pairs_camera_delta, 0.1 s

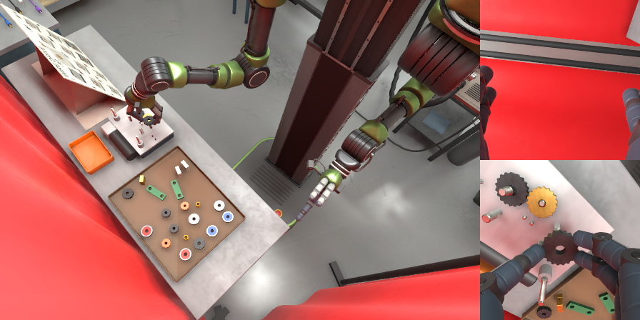R -319 -143 1039, -6 44 90, 100 1 6, 28, tips 0 -24 145, 12 21 147, -12 21 147. L 186 133 824, -66 62 -43, -12 47 87, 126, tips 0 75 145, 12 -74 147, -12 -74 147. Base. Camera 1857, 7 -43 -90

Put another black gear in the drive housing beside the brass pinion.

R: position x=-6 y=-3 z=+7 rotation rx=+1.0 ry=-2.9 rz=-5.8 grip=-15 thumb thumb_x=+0 thumb_y=+9 thumb_z=-2 index index_x=+0 index_y=-7 index_z=-2 middle middle_x=+0 middle_y=-7 middle_z=-2 | L: position x=+0 y=+0 z=+0 rotation rx=+0.0 ry=+0.1 rz=-0.1 index index_x=+0 index_y=+0 index_z=+0 middle middle_x=+0 middle_y=+0 middle_z=+0 | base forward=+0 left=+0 turn_left=+0.0
